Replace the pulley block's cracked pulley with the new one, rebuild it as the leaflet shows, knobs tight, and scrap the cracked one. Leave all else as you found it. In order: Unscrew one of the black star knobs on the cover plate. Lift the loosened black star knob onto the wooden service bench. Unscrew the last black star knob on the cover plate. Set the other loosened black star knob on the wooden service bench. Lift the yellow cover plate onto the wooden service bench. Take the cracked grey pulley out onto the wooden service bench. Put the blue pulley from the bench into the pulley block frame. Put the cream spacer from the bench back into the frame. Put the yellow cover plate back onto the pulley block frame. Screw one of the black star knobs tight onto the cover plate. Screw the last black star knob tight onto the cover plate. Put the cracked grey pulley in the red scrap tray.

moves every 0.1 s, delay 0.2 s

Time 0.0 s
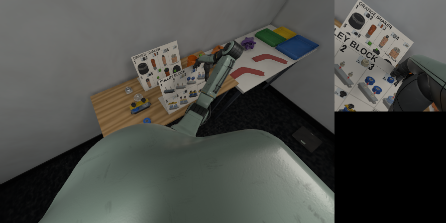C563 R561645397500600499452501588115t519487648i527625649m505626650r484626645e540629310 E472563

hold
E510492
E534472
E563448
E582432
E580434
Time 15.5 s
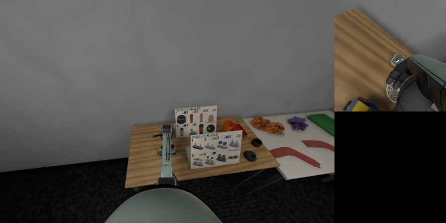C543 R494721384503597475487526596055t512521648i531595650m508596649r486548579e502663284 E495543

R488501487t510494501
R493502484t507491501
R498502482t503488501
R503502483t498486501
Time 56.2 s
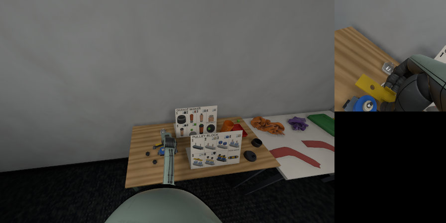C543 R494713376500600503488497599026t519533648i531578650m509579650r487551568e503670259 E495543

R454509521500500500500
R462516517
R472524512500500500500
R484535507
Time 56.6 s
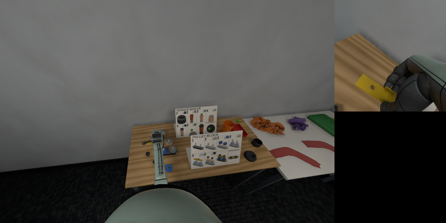C543 R473720385500600501487499599026t519533648i531578650m509579650r487551568e499668269 E495543

R493543503
R499540500
R502531499
R502522498501500500500
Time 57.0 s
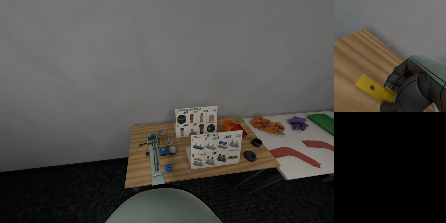C543 R470735386500600501487499599026t519533648i531578650m509579650r487551568e497667273 E495543

R502515499t502513497i499493499m499494498r500501500
R501507499t501504499i500498499m500498499
R501503499t500501500i500501500m500501500r500499500
Rt500499500r500499500
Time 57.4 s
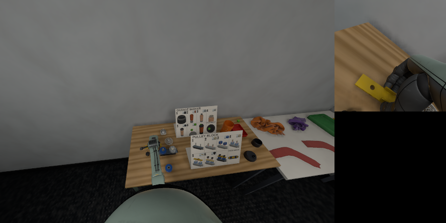C543 R470742386500600502487498599027t520533648i531578650m508579650r487552568e497666274 E495543

Rt500499500i500501500m500501500
Rt500498500
Rt500496500i500502499m500502499
Rt500491500i500507499m500507499r500499503
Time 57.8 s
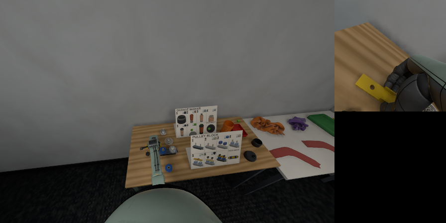C543 R470742386500600502487498599030t519532648i531581650m509582650r487551568e497666274 E495543

Rt500486501i499511500m500509500r500499506
Rt500485501i500508501r500498509
Rt500487501r500499507
Rm499501500r500499505
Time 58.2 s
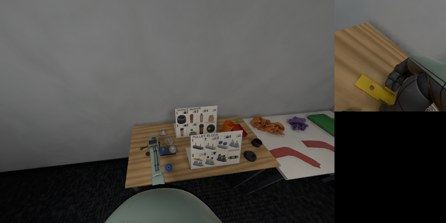C543 R470742387500600502487498599048t520523648i531591650m509590650r487549574e497666274 E495543

Rt500493500r500500503
hold
Rt500496500
Rt500498501
hold
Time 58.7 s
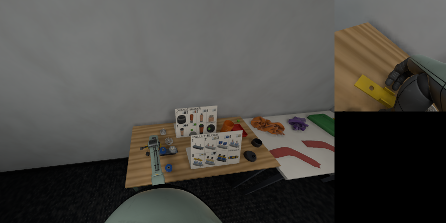C543 R470741387500600502487498599054t519517649i531591650m508591650r487548579e497666274 E495543

R501501498t500499501
R501490499t500500501
R501475499
R502461500t500504499
R505455499t500504499
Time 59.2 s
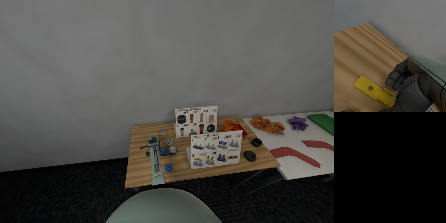C543 R471736386500600502487498599055t519517650i531591650m508591650r487548579e497667272 E495543

R514458496
R523467493t500499500i500502500m500503500
R535478489t500495500i500506500m500506500
R544487486498500500500t500491500i500509500m500509500
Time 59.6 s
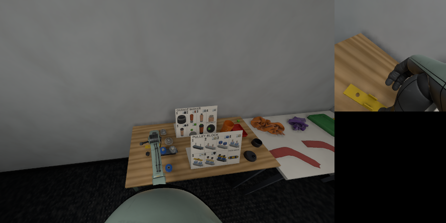C543 R478717384500600503487498599053t520520649i531592650m508593650r487548579e499668269 E495543

R548494484t500492500i500508500m500508500
R549498484498500500500
R550499485
R549498486t500499500
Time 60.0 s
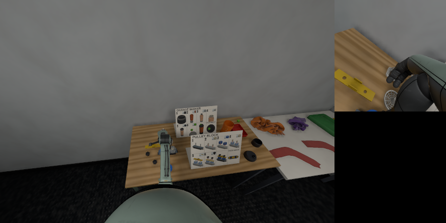C543 R499715377500600500487500599070t519512649i531601650m508601650r487548579e504670263 E495543

R541499487499501500500
R530500489498501500500
R515503494
R504506499
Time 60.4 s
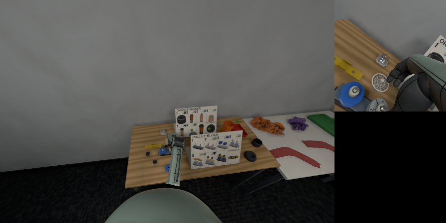C543 R514714372499600499487500599071t519511649i531601650m508602650r487548579e507670260 E495543

R499505500
R499502500
hold
hold
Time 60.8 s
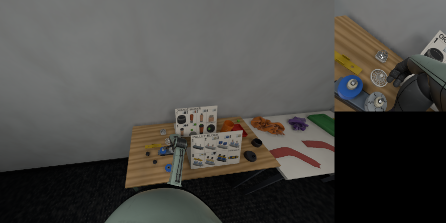C543 R515716372500600499488501599071t519511649i531601650m508602650r487548579e507670259 E495543

R500511500502500500500
R500523500503500500500
R500530499502500500500
R500530500t500502500i500499500m500498500
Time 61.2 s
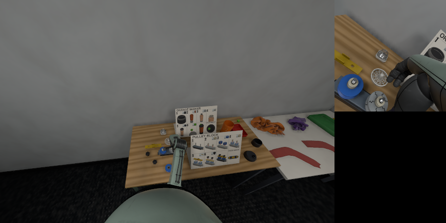C543 R515721372500600501488499599071t519511649i531601650m508602650r487548579e507670258 E495543

R500524500501500500500i499500500m500499500
R500516500t500508500i499497500m500496500r500500499
R500509499t500502500i500498500m500498500r500500501
Rt500505500i500498500m500497500r500500499
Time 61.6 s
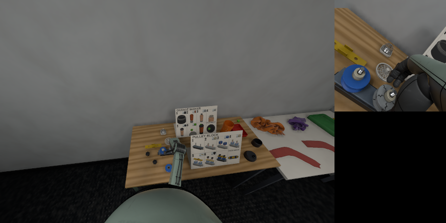C543 R515732372500600502488498599067t519514649i530600650m508600650r487548579e507670257 E495543

Rt500498500m501500500r500500501
Rt500501500i500499500m500499500
Rt500503500i500495500m500496500
Rt500507500i500492500m500492500
Rt500510500i500490500m500490500
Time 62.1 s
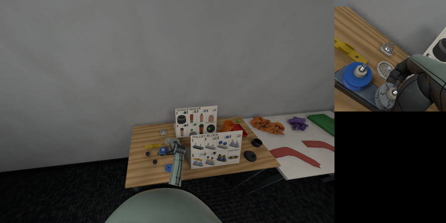C543 R515732372500600502488498599063t519516649i530598650m508598650r487548580e507671257 E495543

Rt500510500i500489500m500489500
Rt500498500i500494500m500495500
Rt500502499i500498499m500499499
Rt501508499i500497499m500498499r500500497
